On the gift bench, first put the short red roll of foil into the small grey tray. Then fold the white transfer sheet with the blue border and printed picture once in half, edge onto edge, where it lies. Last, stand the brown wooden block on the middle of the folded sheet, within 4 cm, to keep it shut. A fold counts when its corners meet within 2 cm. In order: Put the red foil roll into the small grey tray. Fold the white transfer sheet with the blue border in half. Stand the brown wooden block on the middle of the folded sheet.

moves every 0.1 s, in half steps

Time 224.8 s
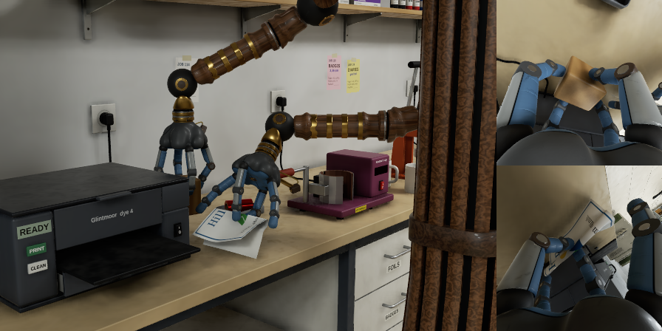C511 R489604619457572445456430443000t500473677i616500677m500492674r385500677e622541644 L452595666500600500594500534056t500539678i547500678m500463678r451500678e544473659

R521526527
R524530530
R522530528
R519528523 L502496496500502500500
R518528519 L507490490
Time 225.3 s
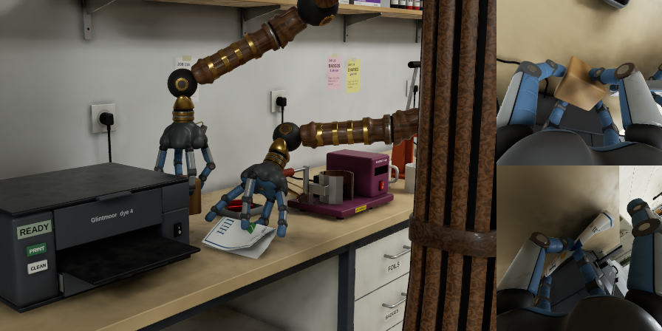C511 R494613627457572445456430444000t500473677i616500677m500492674r385500677e625541644 L453595666500600500594500533056t500539678i547500678m500463678r451500678e544473659

R517528517 L517484478
R516526516 L528476463500502500500
R511520512 L539470451500504500500
R509510506 L548470439500504500500e541488503
R503502500 L552476431500504500500e543490502
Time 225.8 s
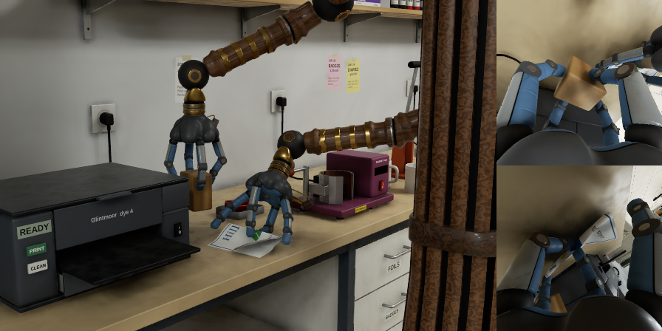C511 R497618630457572445456430444000t500473677i616500677m500492674r385500677e625541644 L462589654499600501595500531056t500539678i547500678m500463678r451500678e554471660

L554486427499506498500e544500496
L554494427499508498500e543506492
L554502427499506498500e541512488
L554508427499506498500e538518485
L554512427499506498500e537520483
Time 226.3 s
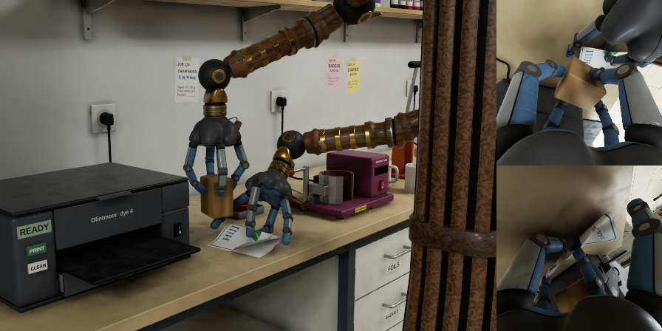C511 R497618630457572445456430444000t500473677i616500677m500492674r385500677e625541644 L477589634500600501597500524056t500539678i547500678m500463678r451500678e567473657

L555516429500506500500e536520482
L550516435500506500500
L542514446497504500500
L528516463
L513518481
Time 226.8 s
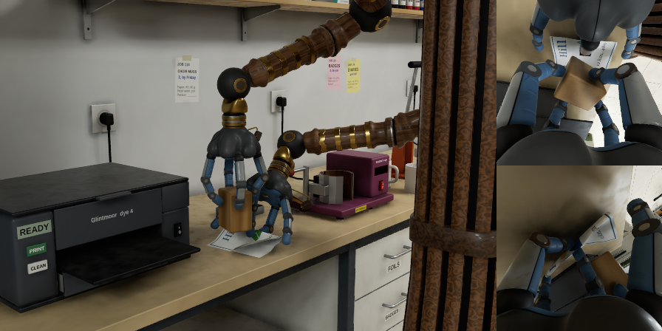C511 R497618630457572445456430444000t500473677i616500677m500492674r385500677e625541644 L488594621499600500598501521056t500539678i547500678m500463678r451500678e576478652

L504510492
L502502496
hold
Li474500490m500526487r526500490
L502500499
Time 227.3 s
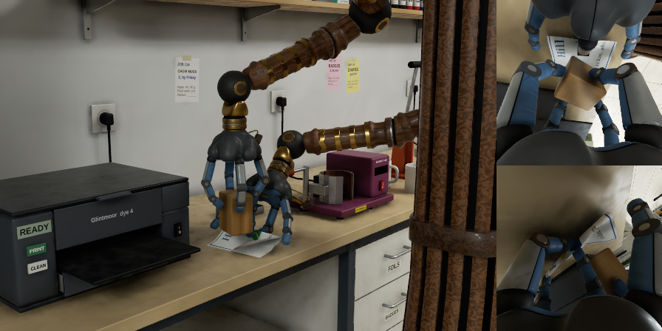C511 R497618630457572445456430444000t500473677i616500677m500492674r385500677e625541644 L488595620500600500598500521056t500539678i547500678m500463678r451500678e576479652

L505514504
L509530506
L508540504
L504542502
L502532499
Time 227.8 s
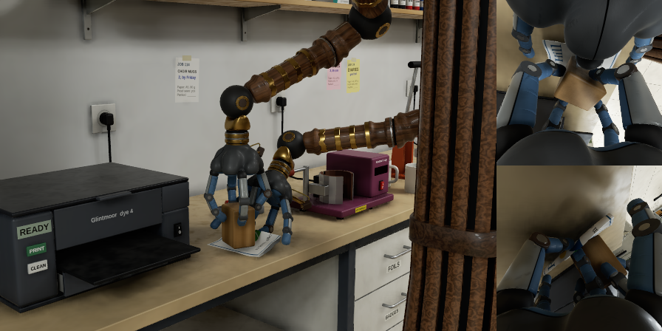C511 R497618630457572445456430444000t500473677i616500677m500492674r385500677e625541644 L490605622500600499598500521056t500539678i547500678m500463678r451500678e576483650

L500520497
hold
L503502498
Li474498491r526502491
hold
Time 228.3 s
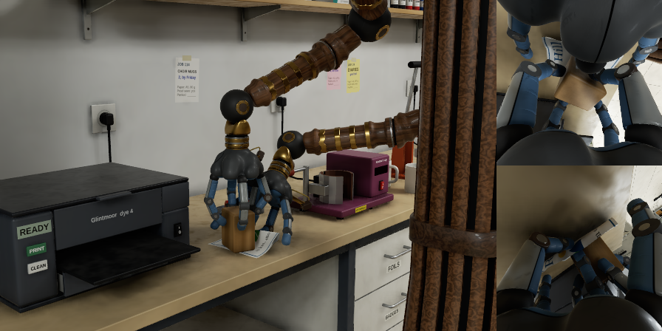C511 R497618630457572445456430444000t500473677i616500677m500492674r385500677e625541644 L490607621500600500598500521056t500538678i547500678m500463678r451500678e576484649

Rt500507497m500496498
R502496499t500506498i508500496m500504501r492500496
Rt500504500i517500491m500520505r483500491
Rt500503501i528500482m500527505r474500484
R502498499m500528504r481500487
Rt500500501m499527504r486500489 L504500502502502499500i475501491r527501490
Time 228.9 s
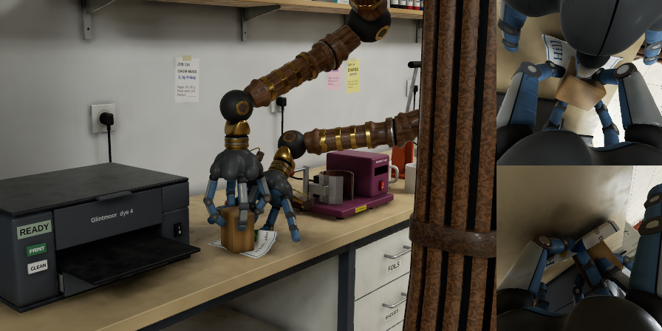C511 R498618631457572445456430444011t500475679i641500662m502506673r361500663e626541644 L489607621499600499598501521056t500538678i546498678m499462678r450500679e575485649

Ri505500496m498529506 L505500504502502499500
Rm497530508
Rm496530509 Li476504491r528501490
R495496493m495529510
R495494496i502500498m495528510 L510500507
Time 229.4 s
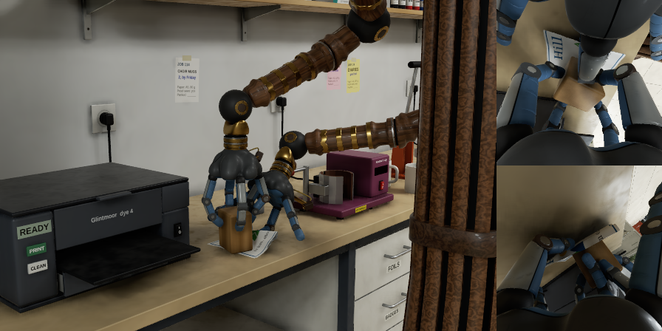C511 R498618631457571445456430444025t500475679i644500659m503520674r354500658e626541644 L488607620499600500598501521056t500535677i546497678m499460679r450499679e575485649

R496492498m494527510
R497492500m494526509 L510502507t500491496i482504494m501523490r521501493
R502492506m493524508 Lt500497499i494501499m500508498r507500499
R508494514i503500497 Lt500501500i501500500m499500500r499500500
R514494520m493518505 Lt500501500m500499500r499500500
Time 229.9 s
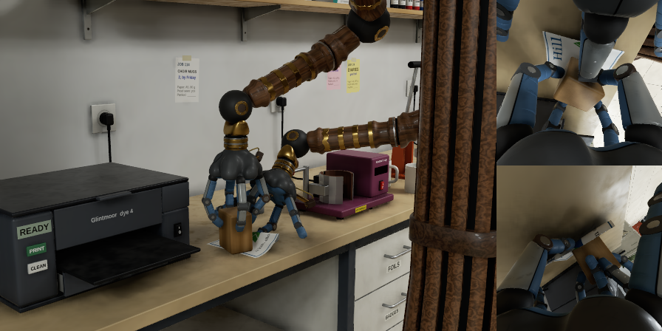C511 R500617634457571445456430444039t500475679i644500659m501533681r354500658e628541644 L489607621499600500598501521058t500535677i547495678m498458680r449498679e575485649

R516494523m493513504 Lt500502500i502501500r499500500
R517494524m495505502 Lt500503500i501501500m501500499r499500500
R519494523m498498500 Lt500508501i505501500m501495499r495501500
R519486521m503486497 L502500499t500516501i511502500m501486499r489501499
R517474517m505483495 L502496499t500520501i516503500m501481499r485501499
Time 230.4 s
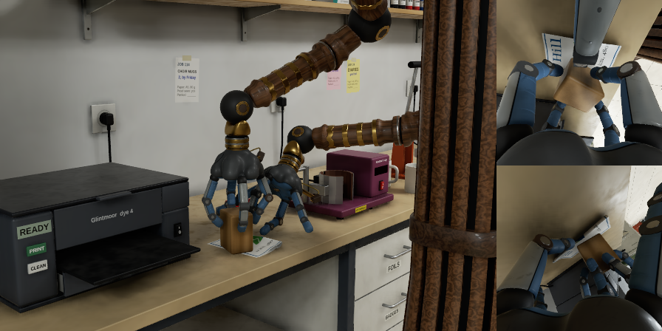C511 R505616640457572445456430444048t500475679i644500660m495542684r354500658e631541643 L490607621500600500598500521069t500542678i551497678m499453679r445499679e576485649

R511456512m505486496 L500482497t500516501m501487500r489501500
R506440505m502492497 L500466497i505502500r496501500
R504432502 L500450497i500501500m500499500r501500500
R503434500m500498499 L498436494i498500500r504500500
R503444500 L497424492r505500500
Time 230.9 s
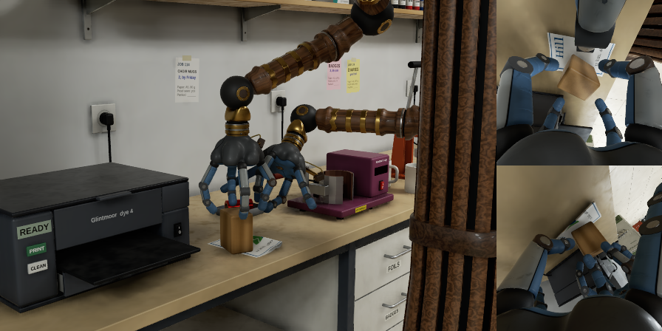C511 R507601643457572446456431443031t500475679i644500660m500526679r354500658e634541643 L490598621500600500598500521103t500561679i563500678m500438679r434500679e578479651

R503460500 L493418490e501458522
R502478499 L492418489e496458522
L494422487
L495440489
L496460491
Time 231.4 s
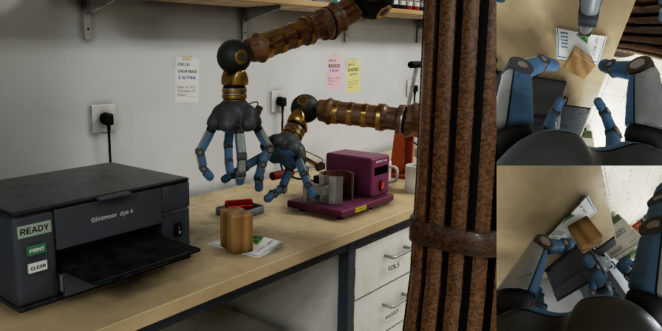C511 R507594644457572445456430444030t500475679i644500660m500525679r354500658e634542642 L488576619500600500598500521103t500561679i562500678m500438679r438500679e579469656

L495480493
L499494496
hold
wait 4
R499498498 L498500497
hold
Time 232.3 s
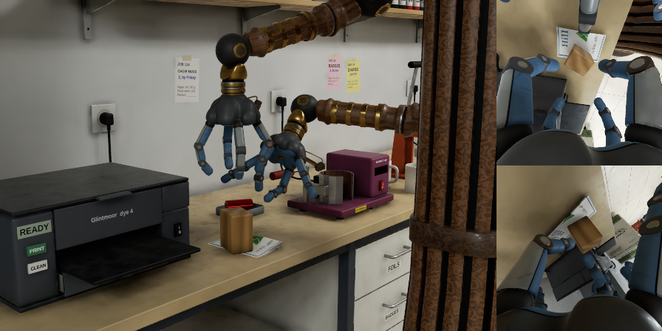C511 R507594644457572445456430444030t500475679i644500660m500525679r354500658e634542642 L488573619500600500598500521103t500561679i562500678m500438679r438500679e578468656

hold
hold
hold
hold
hold
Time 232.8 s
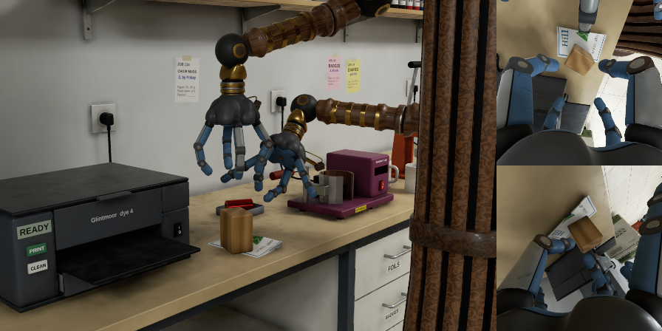C511 R507594644457572445456430444030t500475679i644500660m500525679r354500658e634542643 L487573619500600500598500521103t500561679i562500678m500438679r438500679e578468656

hold
hold
hold
hold
hold
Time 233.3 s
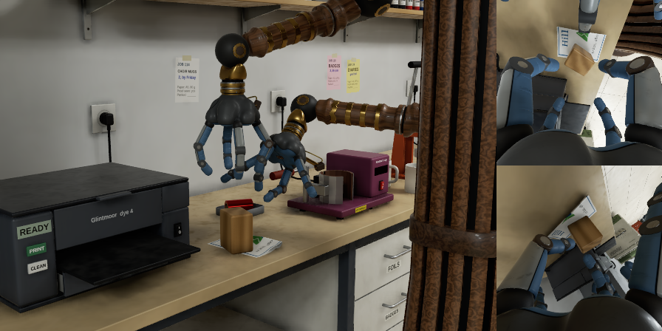C511 R507594644457572445456430444030t500475679i644500660m500525679r354500658e634542643 L487573619500600500598500521103t500561679i562500678m500438679r438500679e578468656

done
